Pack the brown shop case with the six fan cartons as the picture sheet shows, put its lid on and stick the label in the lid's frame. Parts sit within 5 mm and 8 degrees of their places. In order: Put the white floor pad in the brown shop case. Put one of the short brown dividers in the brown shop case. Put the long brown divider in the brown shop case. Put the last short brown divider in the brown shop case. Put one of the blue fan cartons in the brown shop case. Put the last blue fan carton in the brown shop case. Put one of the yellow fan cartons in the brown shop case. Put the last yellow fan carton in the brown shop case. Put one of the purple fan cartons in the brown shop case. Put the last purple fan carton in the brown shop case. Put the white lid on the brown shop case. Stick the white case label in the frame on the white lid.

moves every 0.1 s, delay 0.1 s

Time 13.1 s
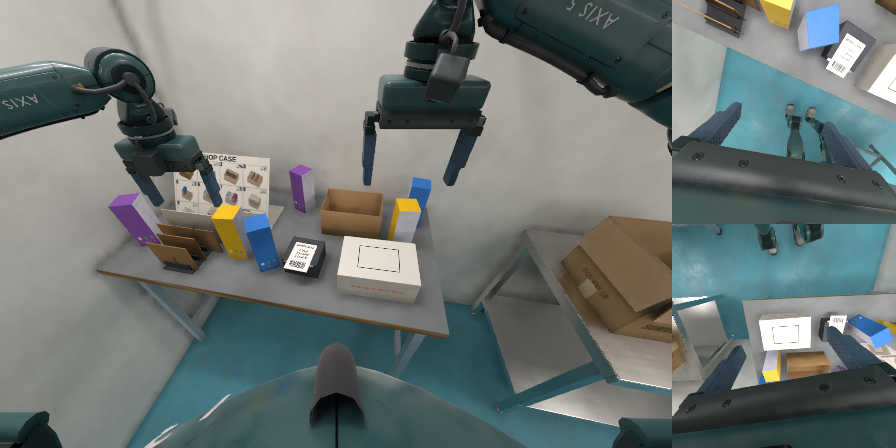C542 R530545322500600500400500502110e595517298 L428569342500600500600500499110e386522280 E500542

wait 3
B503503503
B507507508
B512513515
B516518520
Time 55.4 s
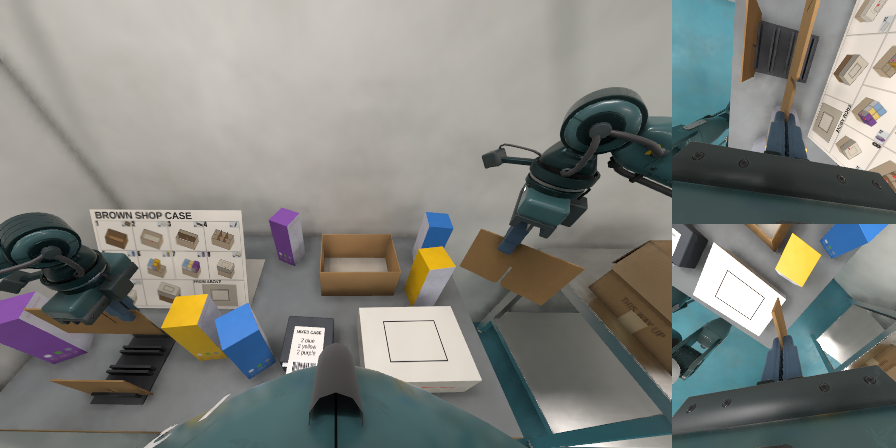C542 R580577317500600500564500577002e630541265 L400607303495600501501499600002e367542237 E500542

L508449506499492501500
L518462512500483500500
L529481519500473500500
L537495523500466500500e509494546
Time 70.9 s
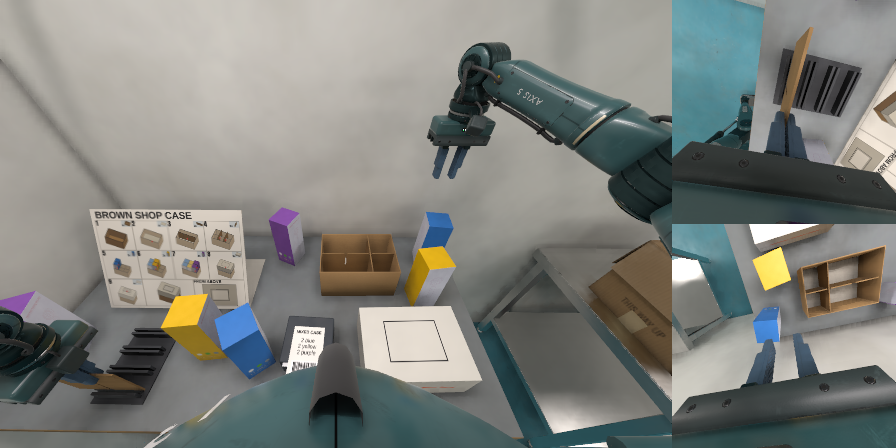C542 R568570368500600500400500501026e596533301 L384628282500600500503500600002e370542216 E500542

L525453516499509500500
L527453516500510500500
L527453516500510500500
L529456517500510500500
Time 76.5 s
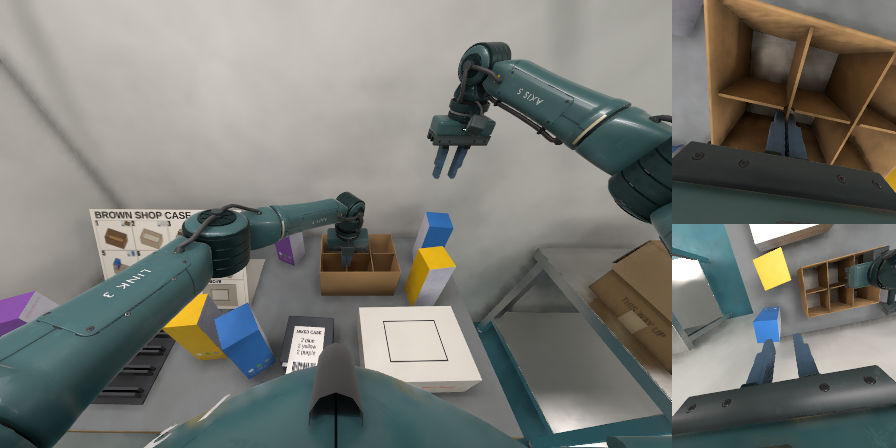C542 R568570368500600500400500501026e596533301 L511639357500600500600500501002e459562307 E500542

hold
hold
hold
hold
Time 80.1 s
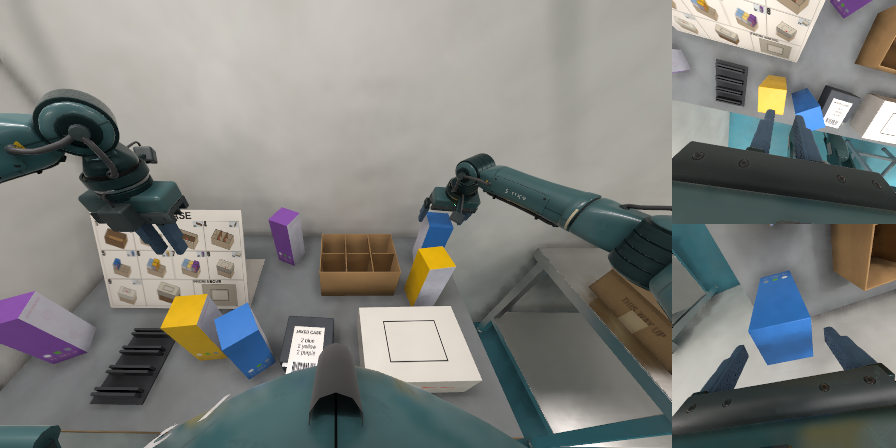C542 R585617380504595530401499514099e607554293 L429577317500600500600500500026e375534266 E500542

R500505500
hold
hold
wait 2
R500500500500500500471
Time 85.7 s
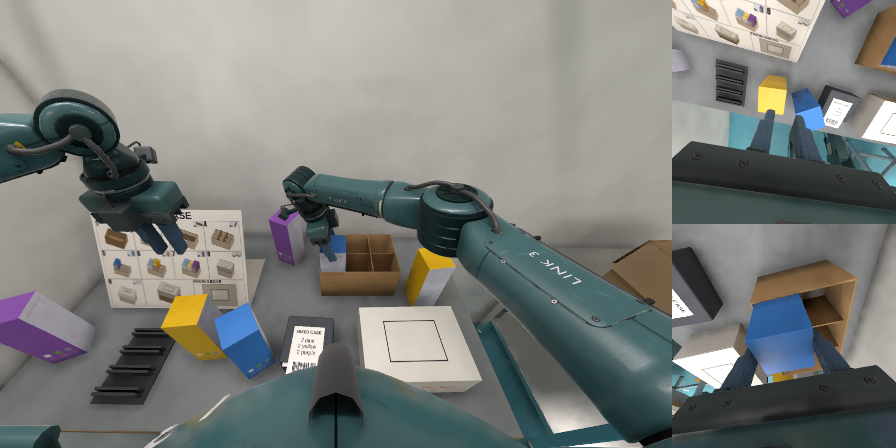C542 R502618355531595501500499600069e543552308 L429577317500600500600500500026e375534267 E500542

hold
hold
R501488500 L503503498499492500540
R502466499500500501500 L508509494498478499540
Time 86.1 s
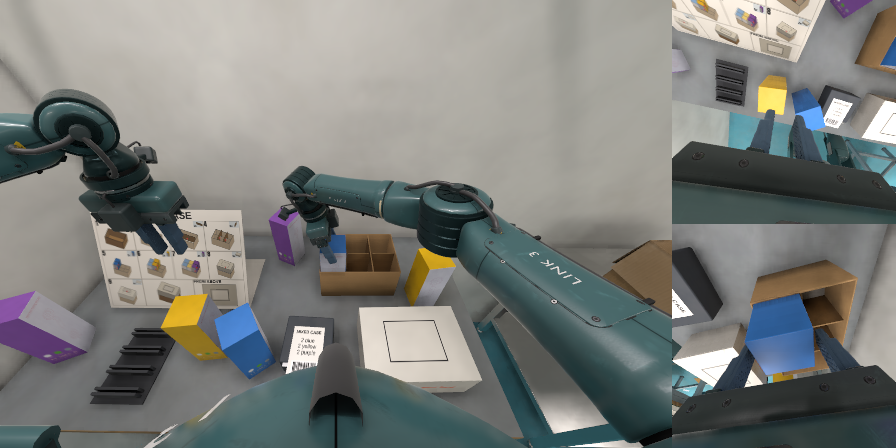C542 R502618355531595501500499600082e543552308 L429577317500600500600500500026e375534267 E500542

R510452494500501502500 L513514491498469499540
R523455486500501504500 L514515490498466499540
R534464479499500506500 L515515490498465499540e500499501
R540469475499500507500 L515515490498464498540
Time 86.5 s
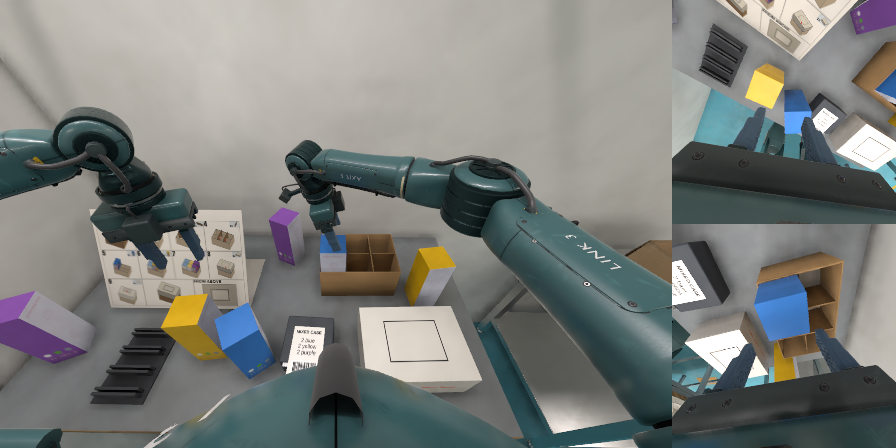C542 R507602352528596501501499600082e554543310 L434582314502600498592499538054e376535268 E500542

R542472473500500507500 L514515490499465498540
R542473472499500506500e560481487 L513515490499465498500
R542474473499500506500 L514515491499465498500
R542474473499500507500 L514515491499464498500
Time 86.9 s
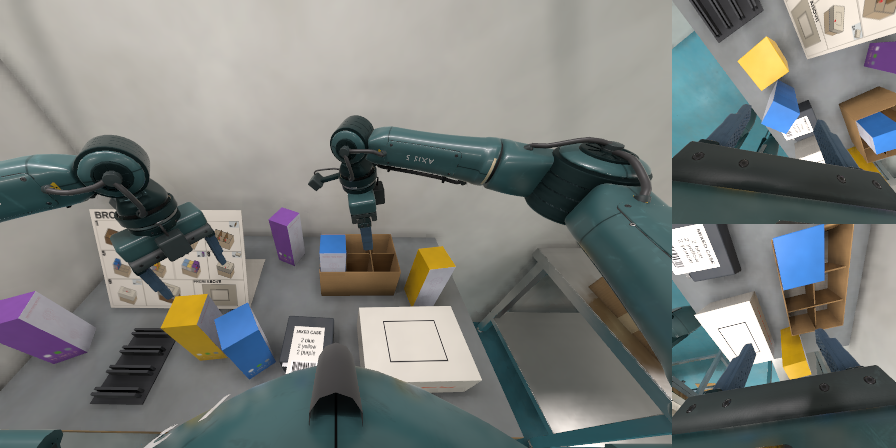C542 R523589341518598501500498600082e581537307 L440588310506600497562499579090e375536268 E500542

R542474473499500507500 L515515491499465497500
R542473473499501507500 L515515491499465497500
R542473473499501507500 L514515491500465497500
R542473473499500507500 L514515492500465497500e500503501
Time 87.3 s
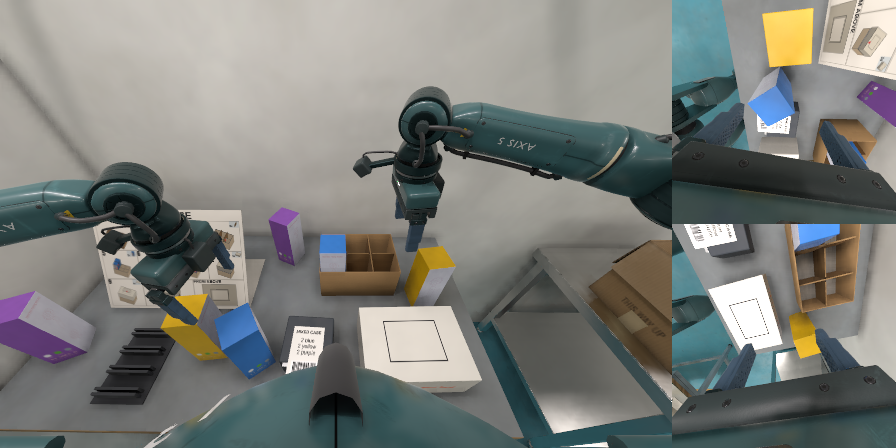C542 R540578329507600501501498600082e603533296 L446595306510599500514499599103e375538268 E500542

R532480478499500505500 L514514492500465497500e500502502
R516490489 L514515492500465497500e502504505
L511513493500470498500
L507509496500479498500
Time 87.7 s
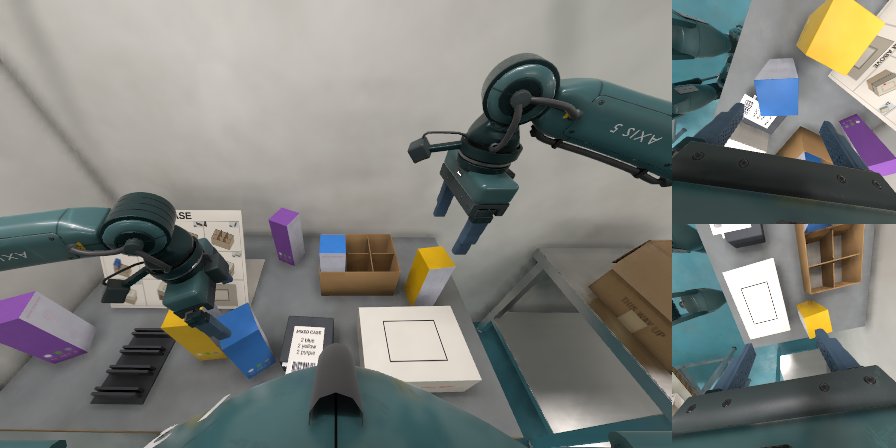C542 R553570320500600501501499600082e617532285 L452601303513599506464499593103e376540270 E500542

L504505498500488499500
hold
hold
L500500500
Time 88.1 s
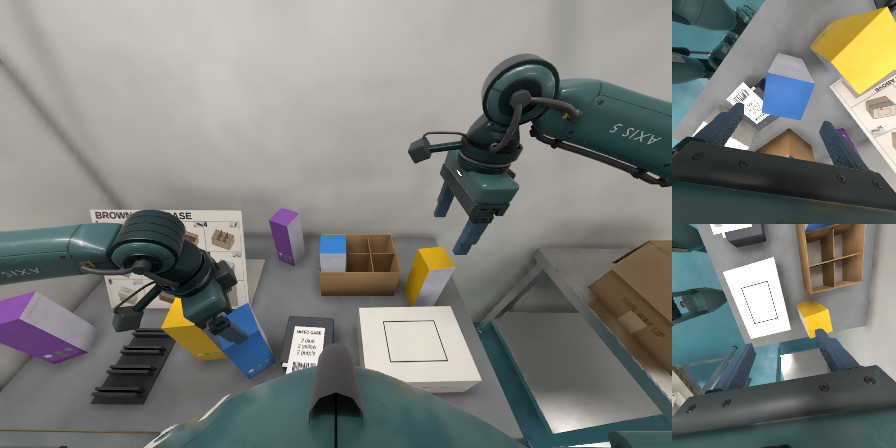C542 R553570320500600501501499600082e617532285 L454604302513599508445500584103e377541271 E500542

hold
L498510499500500500491
L495529498500499500500
R500500500 L495538497
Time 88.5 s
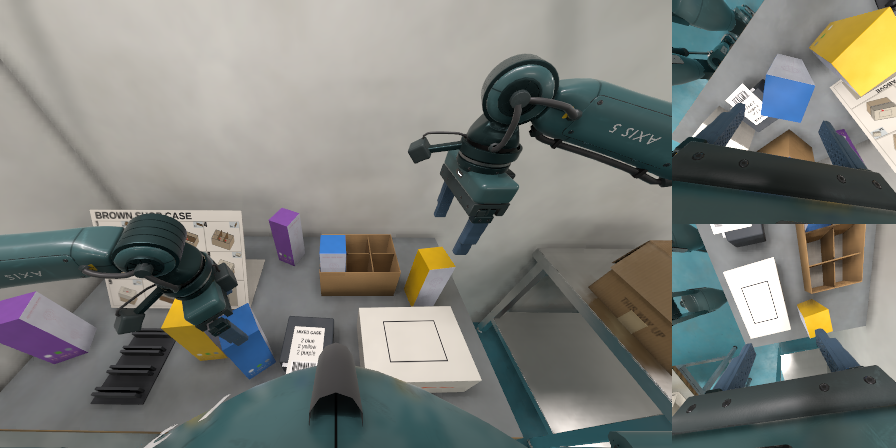C542 R553570320500600501501499600082e617532285 L453607301513599509445500584096e377542271 E500542

L497533498
L499521499
L500509500
hold
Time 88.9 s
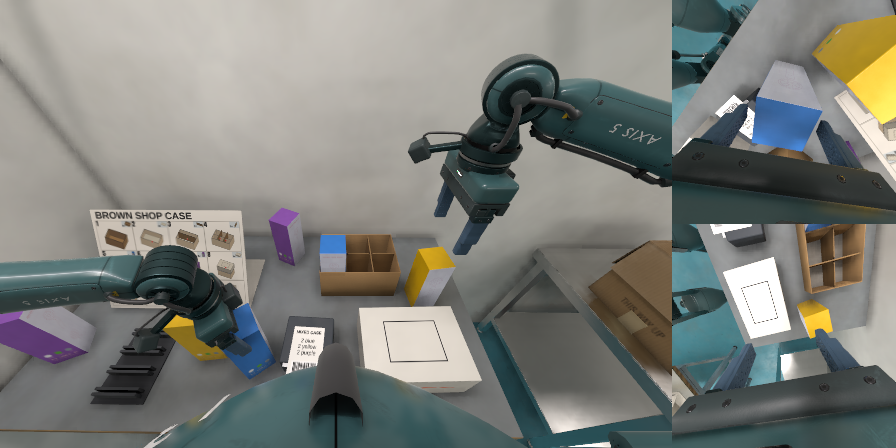C542 R553570320500600501501499600082e617532284 L452620301513599508445500583094e377547271 E500542

hold
L500500500500500500471
hold
hold
hold
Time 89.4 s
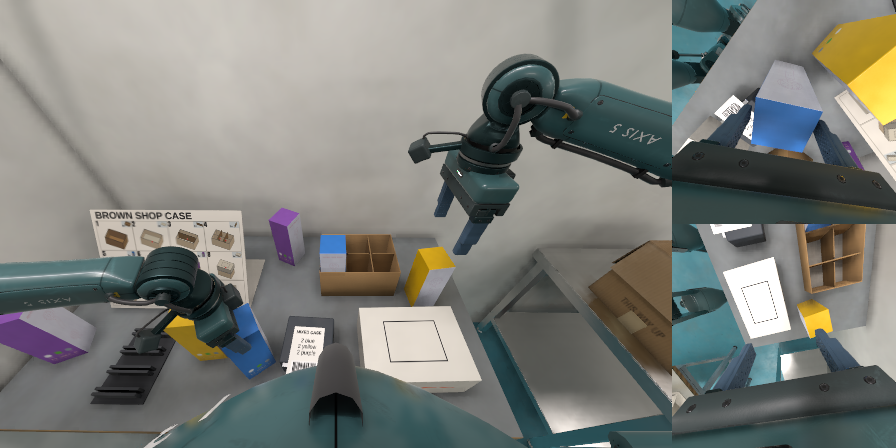C542 R553570320500600501501499600082e617532285 L452620301513599509445500583080e377547271 E500542

hold
hold
L500497500
L500484500
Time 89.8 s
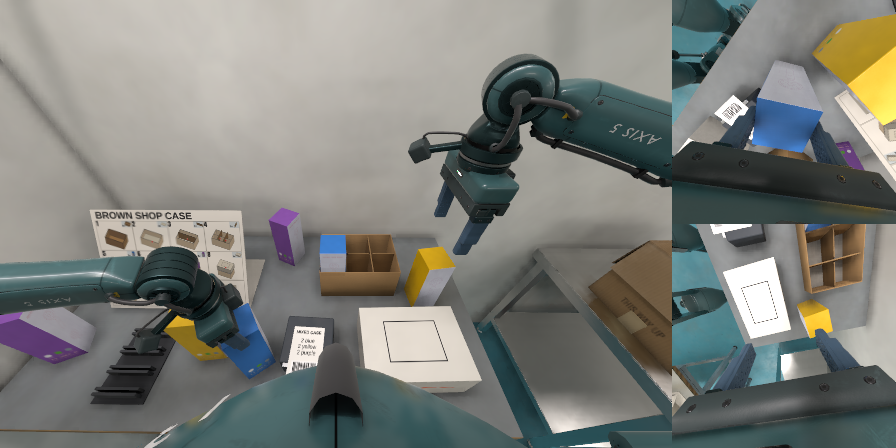C542 R553570320500600501501499600082e617532284 L452620301513599509445500583069e377547271 E500542

L500468500e496485496
L500455501e496480496
L501448502500499500500e498480496
L506449510500496500500e504482507
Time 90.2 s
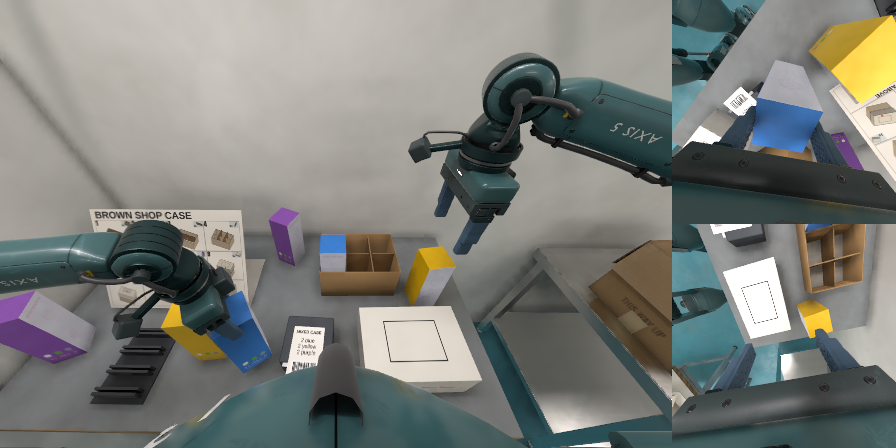C542 R553570320500600501501499600082e617532285 L452605301513599509444500583069e376542269 E500542

L512453519501493500500e511480518
L519461530501490500500
L524467537500487500500
L526471540500485500500
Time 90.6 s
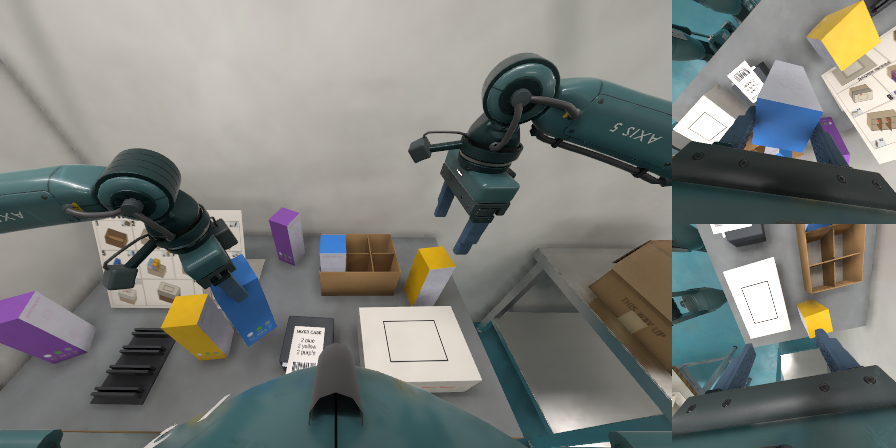C542 R553570320500600501501499600082e617532285 L458586310512599510435500576069e380534276 E500542

L526472540501485500500
L526471539501486500500
L526471539501486500500
L526473541501485500500
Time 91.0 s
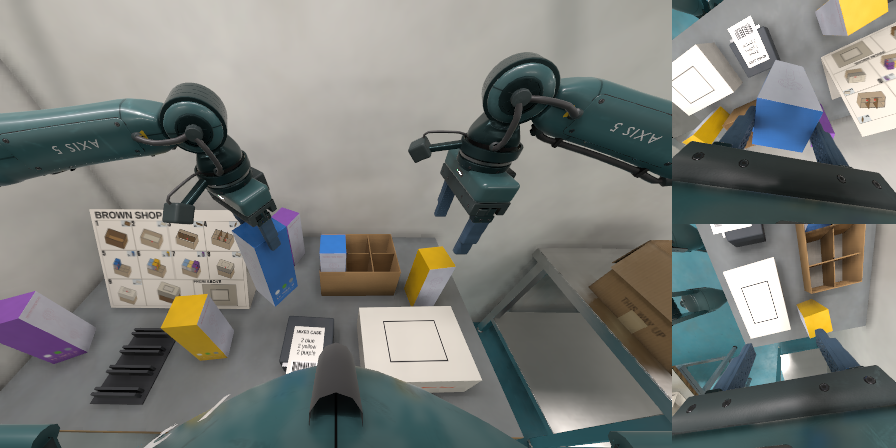C542 R553570320500600501501499600082e617532285 L469574326510599512420500561069e393527290 E500542

L527476542501484500500e540482523
L528482543501484500500
L530487545501484500500
L530492546501483500500
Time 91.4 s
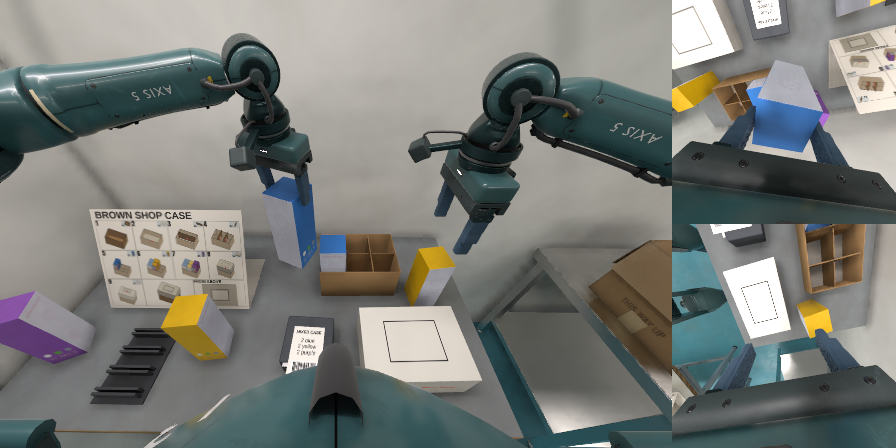C542 R553570320500600501501499600082e617532285 L481565344506599514409500541069e410521300 E500542

L530494547501483500500
L530495547501483500500
L529497546501483500500
L526505541502485501500
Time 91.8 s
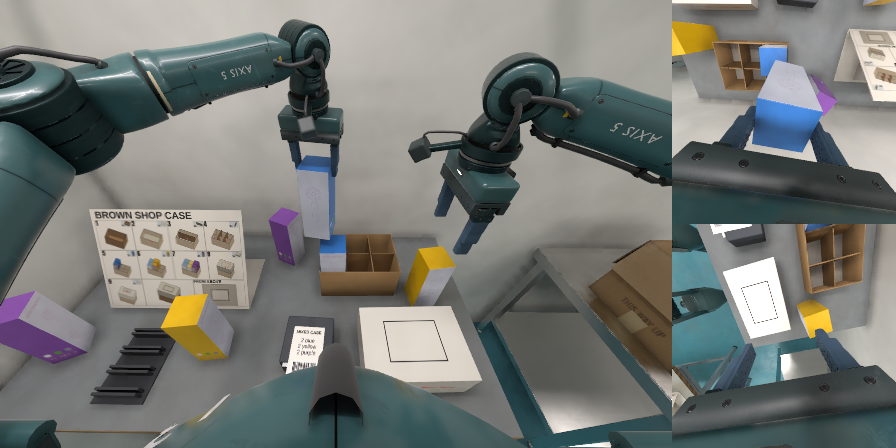C542 R553570320500600501501499600082e617532285 L494562363503599514401501517069e433519307 E500542

L523514536502488501500
L515529524501492500500
L506545511
L499544503501499500500
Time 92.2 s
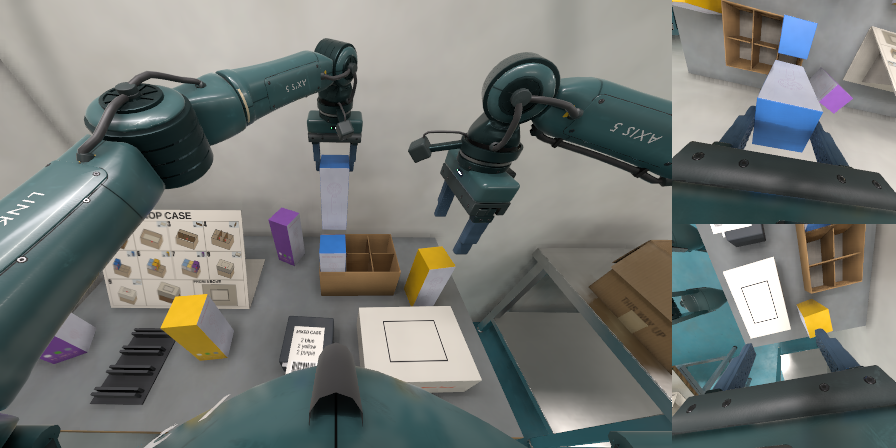C542 R553570320500600501501499600082e616532285 L503571376500599515400500501069e456524309 E500542

L498531500
L500515500
hold
hold
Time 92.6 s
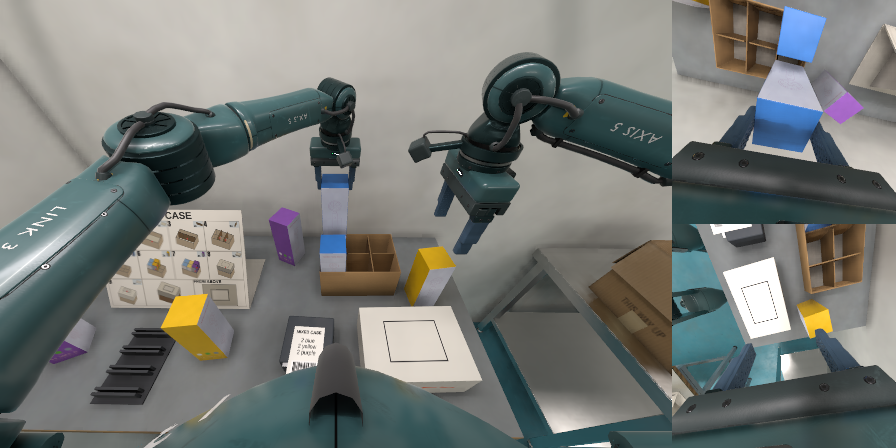C542 R553570320500600501501499600082e617532285 L503582376500599516400500501069e454530310 E500542

hold
hold
L499503493
L498506487499499500500
L498509489
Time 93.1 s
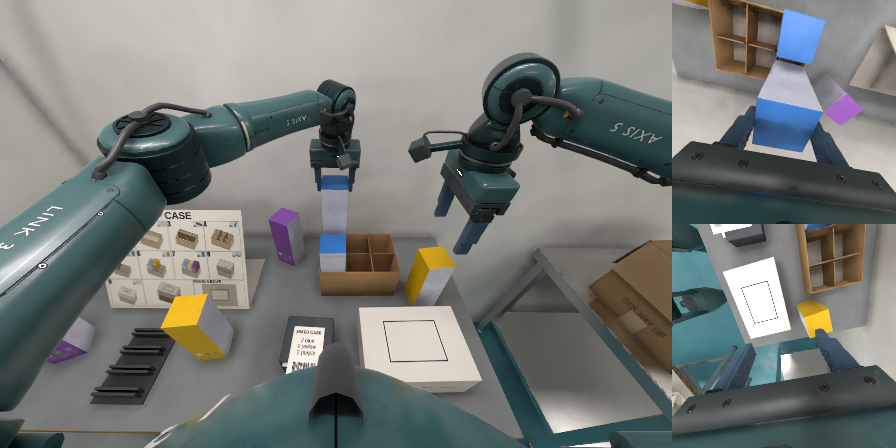C542 R553570320500600501501499600082e617532284 L502583374500599516400500501069e452531310 E500542

L499511496
L500512499
L500511500
L498507502
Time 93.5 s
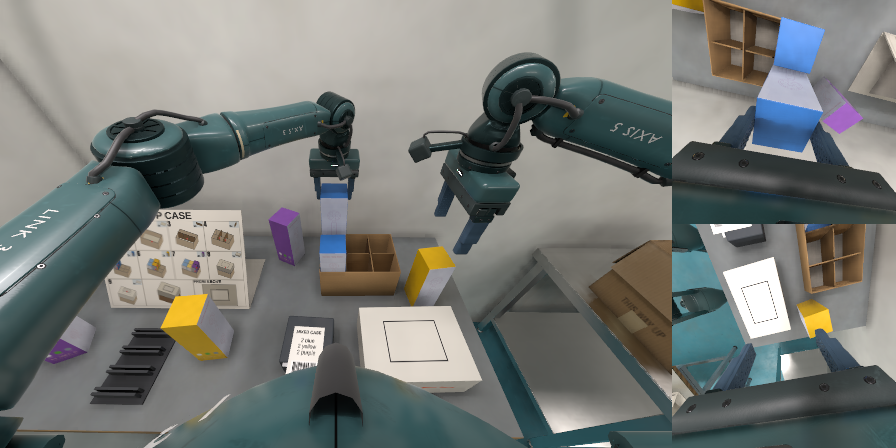C542 R553570320500600501501499600082e617532284 L502588372500599515400500500069e449532311 E500542

L497505503
L497509503
L499517501
L500529500
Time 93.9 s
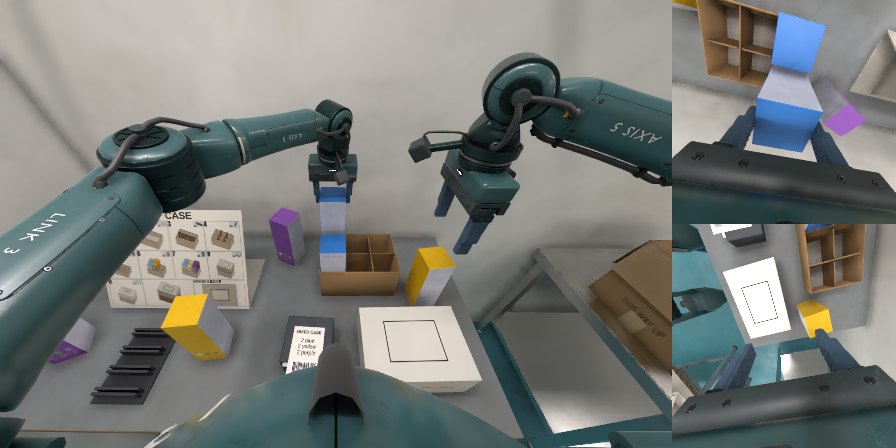C542 R553570320500600501501499600082e617532285 L501592373500599515400500500069e449534311 E500542

L501539499
L501545499
L501544499
L501535499
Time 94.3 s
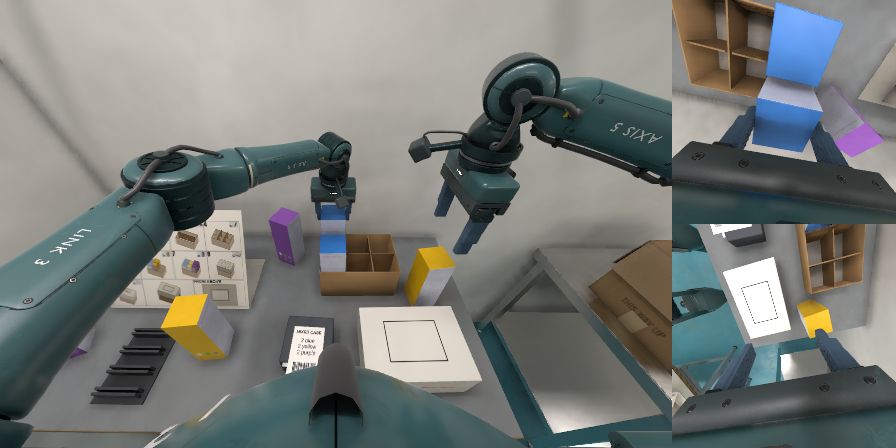C542 R553570320500600501501499600082e617532284 L501608373500599515400500500069e450542311 E500542

L501524499
L501512499
hold
hold
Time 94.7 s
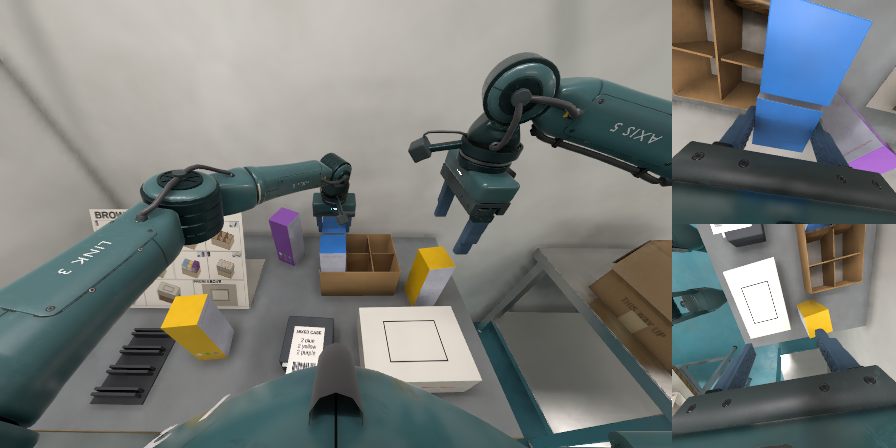C542 R553570320500600501501499600082e617532284 L502617373500599515400500500069e452548311 E500542

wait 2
L500500500500500500514
hold
L500500500
hold
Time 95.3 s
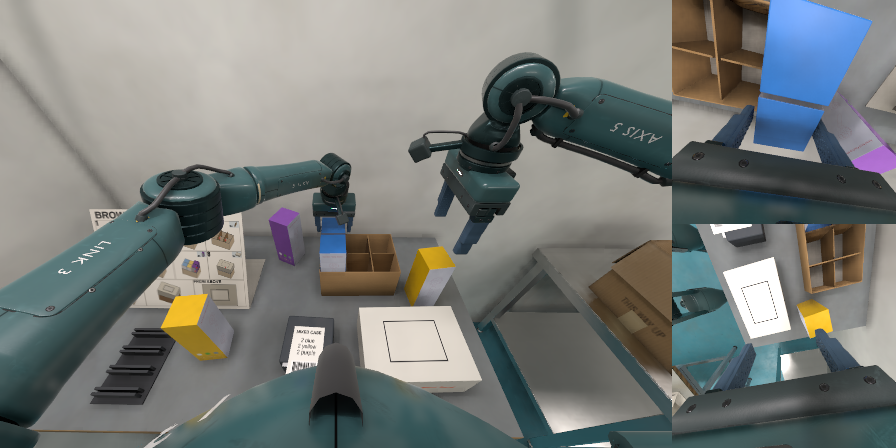C542 R553570320500600501501499600082e617532285 L502617373500599515400500500082e452548311 E500542

R510500501 L498488499
R528500504 L496467497499500500500
R542500506 L486460489499500500521
R546500507 L472474476498499500500
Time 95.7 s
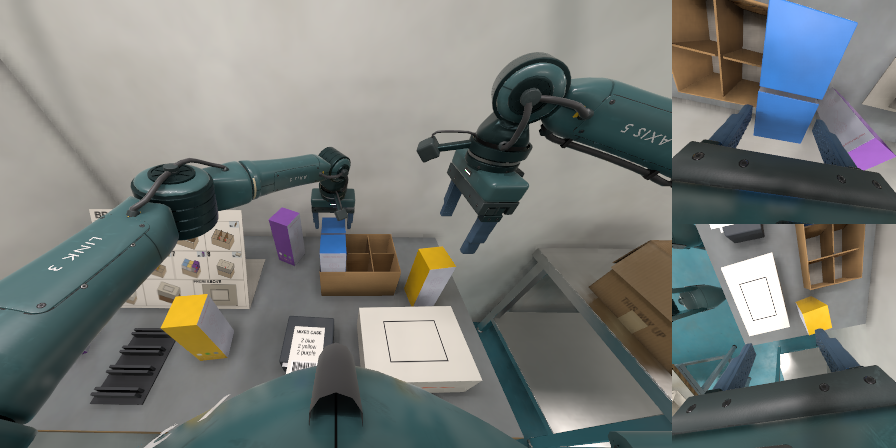C542 R558570321500600501501499600082e620533281 L501611372500599514400500500083e449545311 E500542

R534500505 L459490468498498500500
R516500503 L454498465497498500500e442489490
R504500501 L454501464497498500500e446489486
L455501463496498500500e448494482
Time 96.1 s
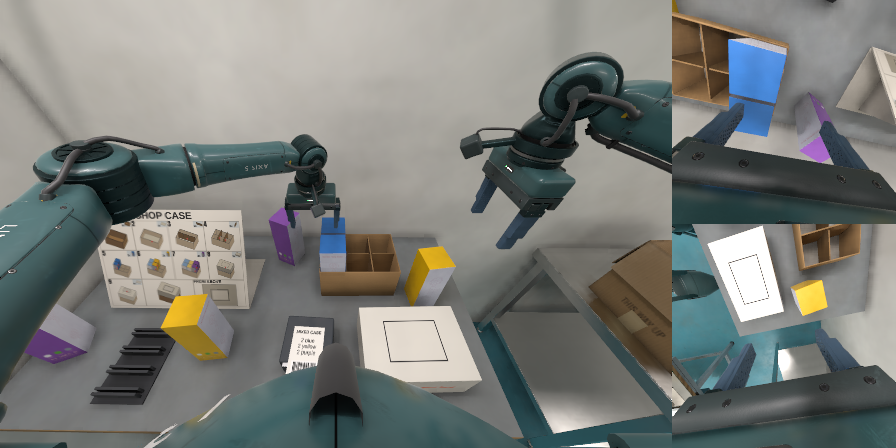C542 R572570323500600501501499600082e626535273 L486604361500599513400500498104e427538309 E500542

L455501463e451496479
L455501464497499500500
L455501464496498500500
L455501464496498500500
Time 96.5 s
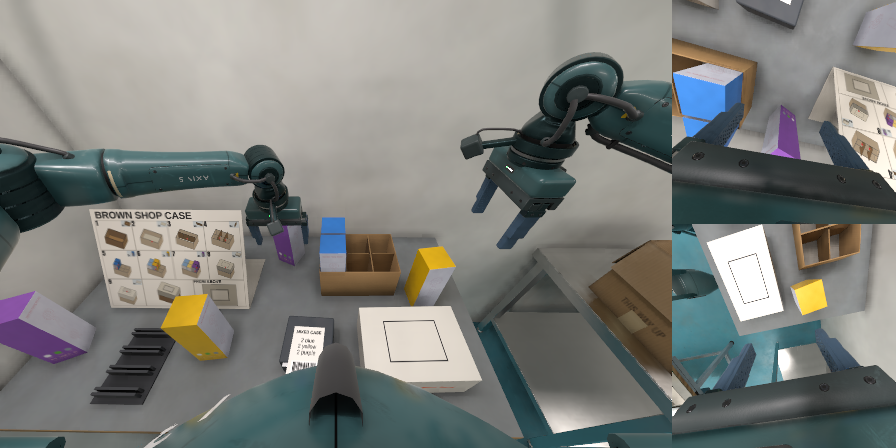C542 R572570323500600501501499600082e625535273 L467604346500600510400500496104e406535301 E500542

L455501464497498500500
L455502463497498500500
L455501463497499500500
L456501464497499500500
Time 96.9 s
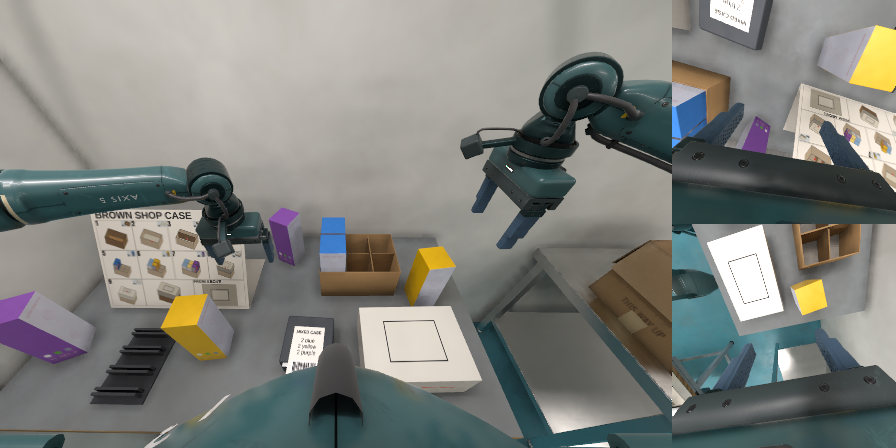C542 R572570323500600501501499600082e625535273 L449604331500600506400500493104e388535286 E500542

L456501465497498500500
L456501465496498500500
L462500469
L473500478498499500500
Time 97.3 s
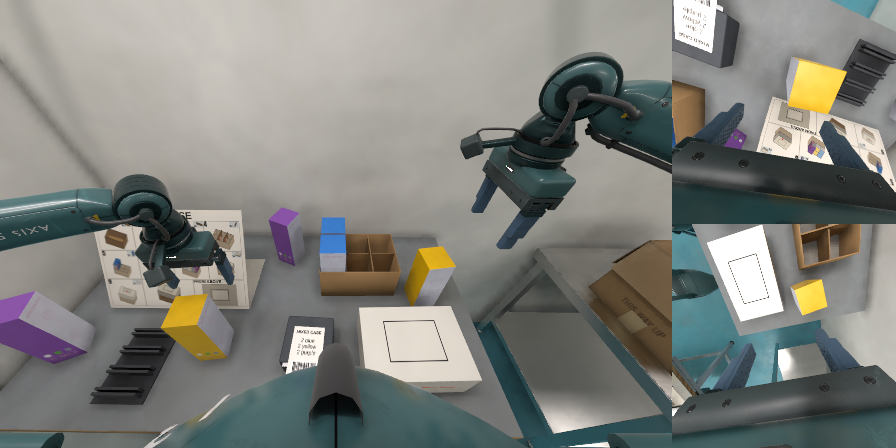C542 R572570323500600501501499600082e625535273 L430604317500600502400500491104e374538266 E500542

L485500488
hold
R500500500
hold
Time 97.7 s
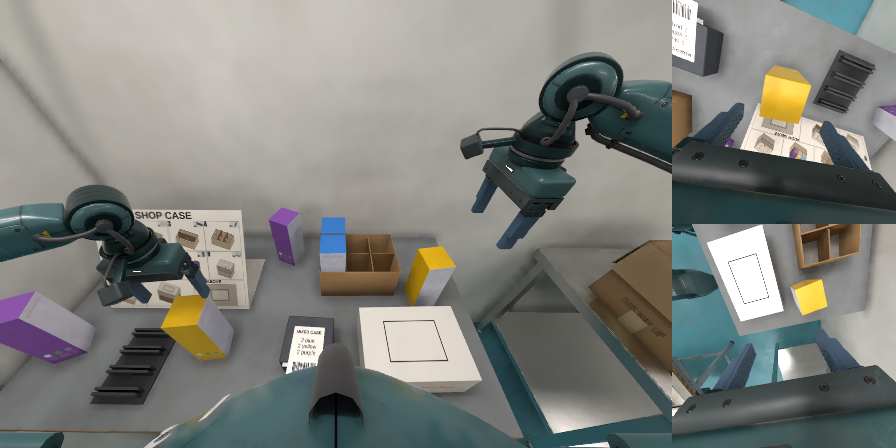C542 R572570323500600501501499600082e625535273 L422604310500600501401500490104e371539256 E500542

hold
L502520495500500500490
L503538491
L502539493e501506505
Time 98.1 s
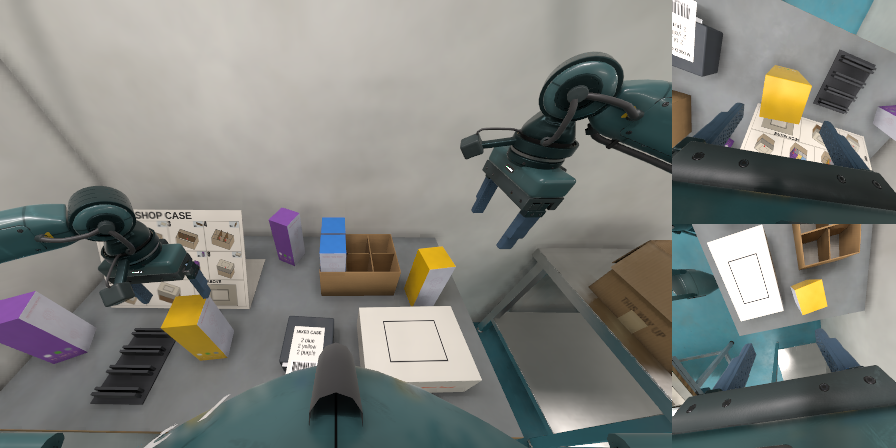C542 R572570323500600501501499600082e625534273 L422607310500600500401500490102e371540257 E500542

L501527498e501502506
L500514500
hold
L500500500
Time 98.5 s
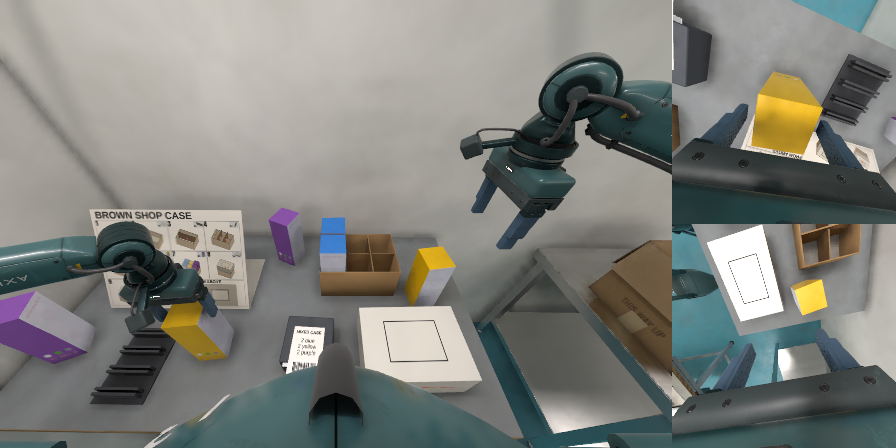C542 R572570323500600501501499600082e625534273 L423619308500600500401500490094e371541258 E500542

hold
L500500500500500500472
L500500500
hold
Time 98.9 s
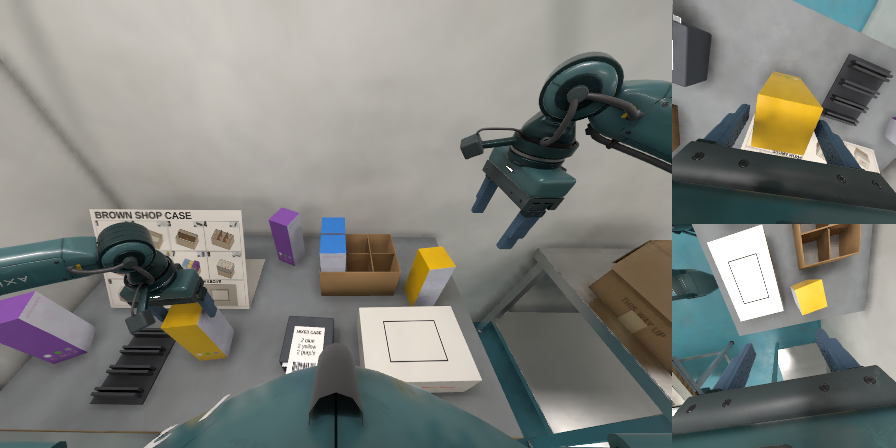C542 R572570323500600501501499600082e625534273 L423619308500600500401500490085e371542258 E500542

hold
hold
hold
L503497501500502500500
L514483507500507500500
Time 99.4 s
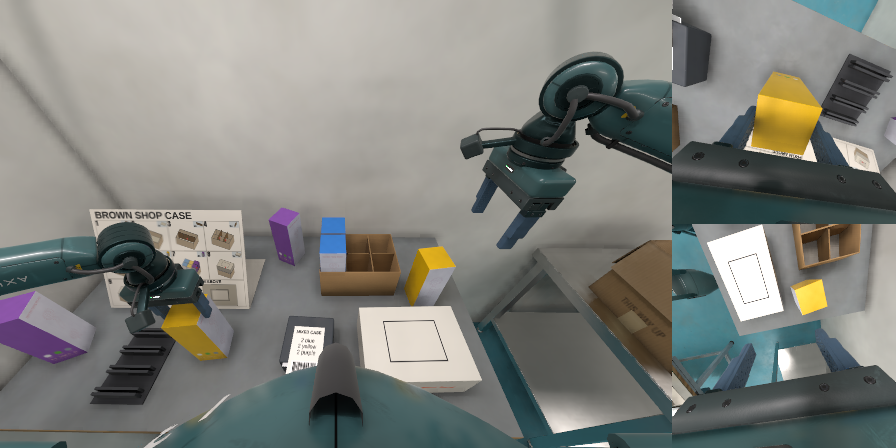C542 R572570323500600501501499600082e625534273 L423619308500600500401500490069e371542258 E500542

L526467513500513500500
L533459516500516500500
L535458517500517500500
L535460517500517500500
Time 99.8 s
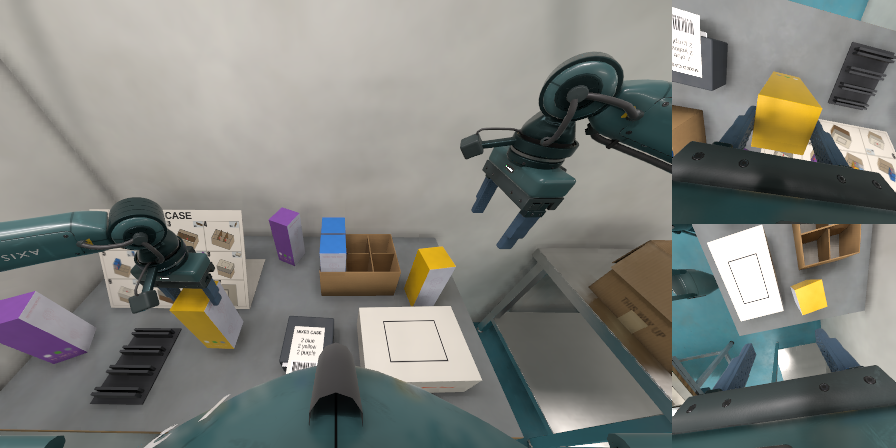C542 R572570323500600501501499600082e625534273 L432608312500600500400500506069e374538266 E500542

L536462518500518500500e524480535
L539465519500519500500e528479536
L541467520500519500500e529481534
L542469520500520500500e533482533
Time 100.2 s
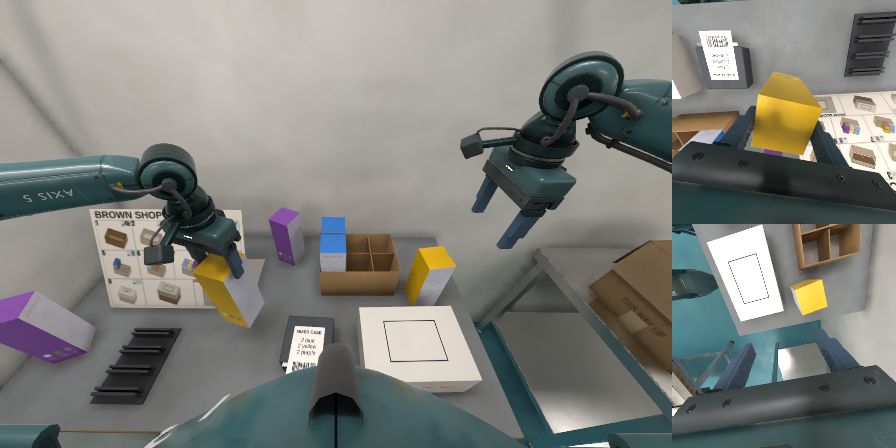C542 R572570323500600501501499600082e625534273 L448592320500600500405500532069e384530281 E500542

L542470520500520500500
L542469520501520500500
L542469520501520499500
L543470520500520499500
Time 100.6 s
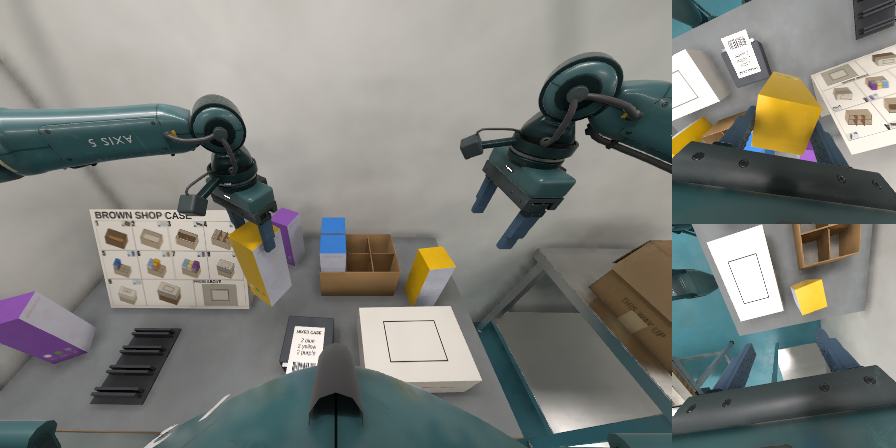C542 R572570323500600501501499600082e625534273 L466579328499600500419500558069e399524294 E500542

L543472521500521500500
L545477522501522500500
L548482523501523500500
L549488523500523500500
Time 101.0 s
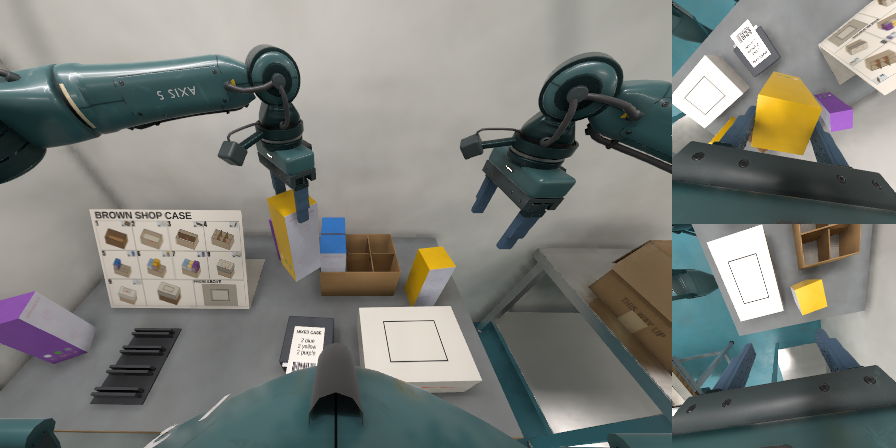C542 R572570323500600501501499600082e625534273 L484567337500600500441500580069e418519303 E500542

L550492523500524500500
L551495524501524500500
L550497524501524500500
L546505523501523499500
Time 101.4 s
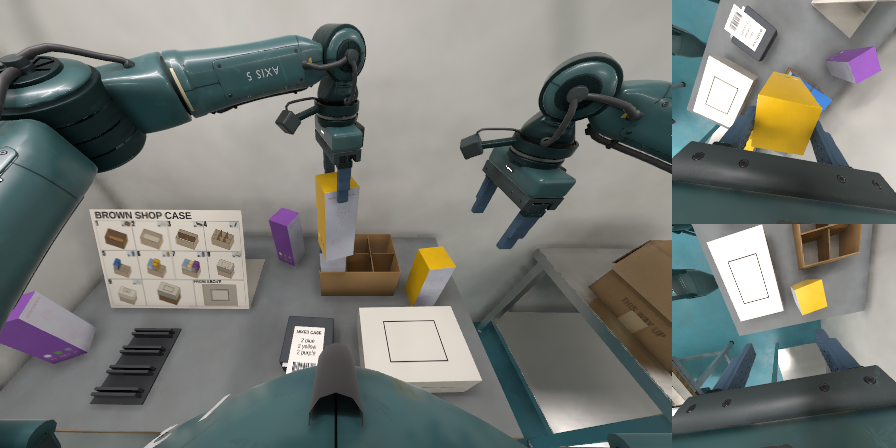C542 R572570323500600501501499600082e625534273 L506563346500600499472501596069e442519308 E500542

L540517520501520499500
L524535513501512500500
L509547505
L499542502
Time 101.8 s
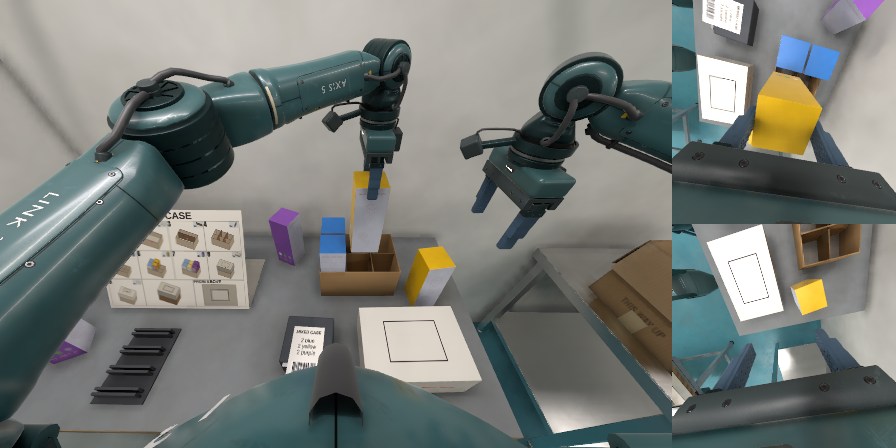C542 R572570323500600501501499600082e625534273 L522570353500600500499500600069e463524307 E500542

L498527501
L500512500
hold
hold
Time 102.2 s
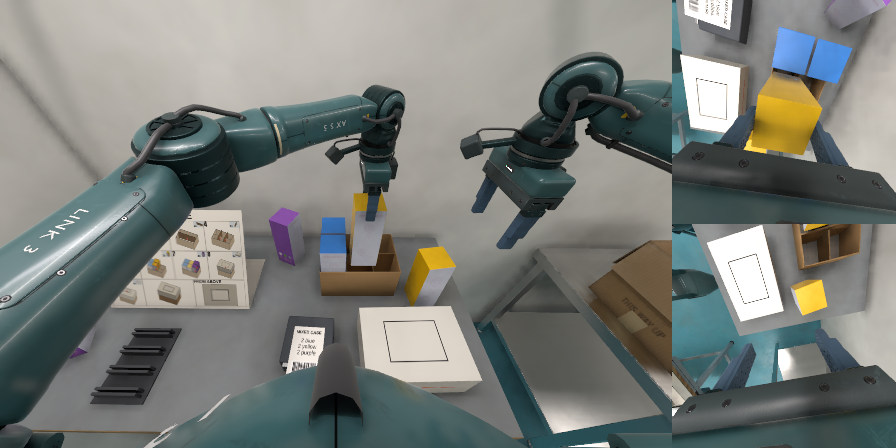C542 R572570323500600501501499600082e625534273 L522583354500600500499500600069e462531309 E500542

hold
hold
L497502500500501500500
L495505500499501500500
L495509500
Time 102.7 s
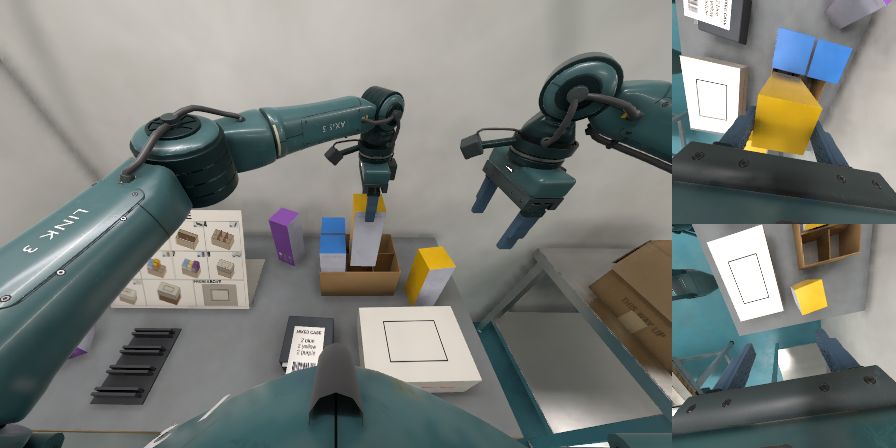C542 R572570323500600501501499600082e625535273 L521584354500600500500500600069e461531309 E500542

L498511500
L500511500
L500510500
L500507498
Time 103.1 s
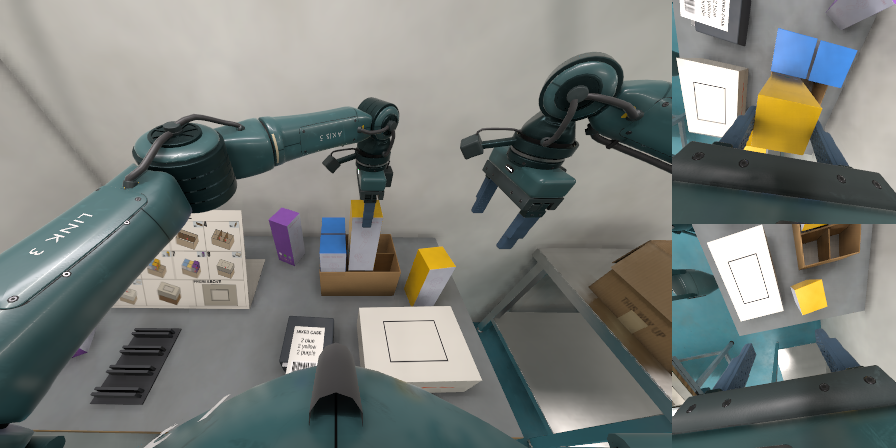C542 R572570323500600501501499600082e625535273 L521588354500600499500501600069e460533310 E500542

L500505497
L500507497
L500511498
L500508499
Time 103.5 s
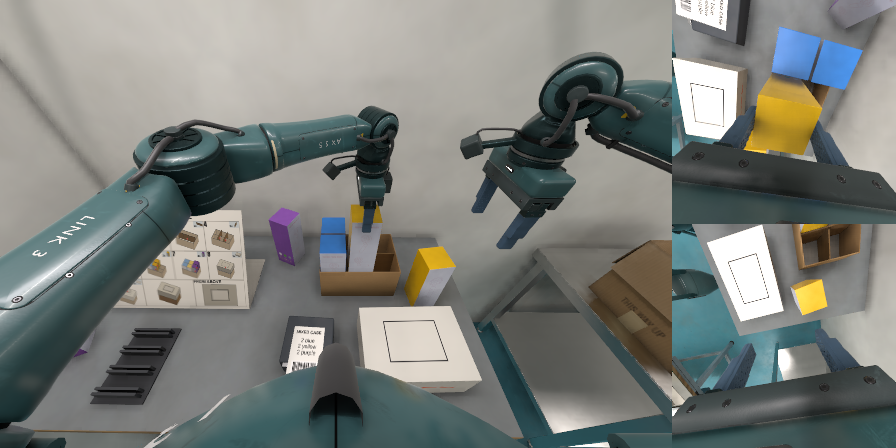C542 R572570323500600501501499600082e625534273 L521591353500600500500500600069e459534310 E500542

hold
hold
hold
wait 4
L500513499
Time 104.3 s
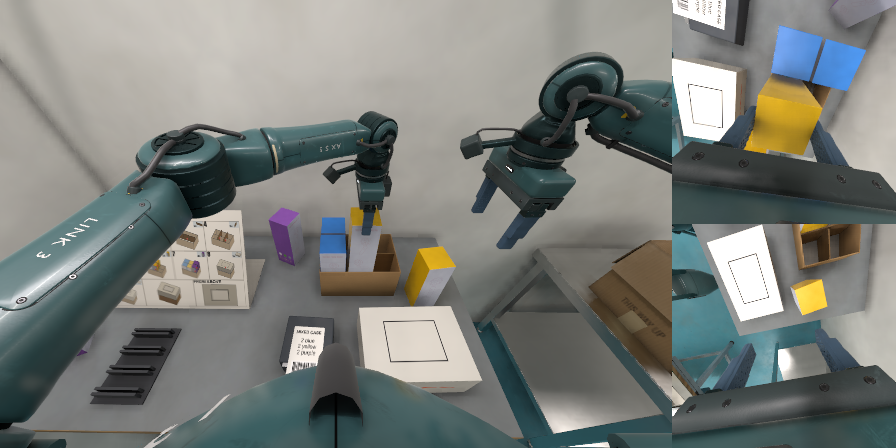C542 R572570323500600501501499600082e625534273 L521593353500600500500500600069e459535310 E500542

L500528499
L500537500
L500536500
L500534500
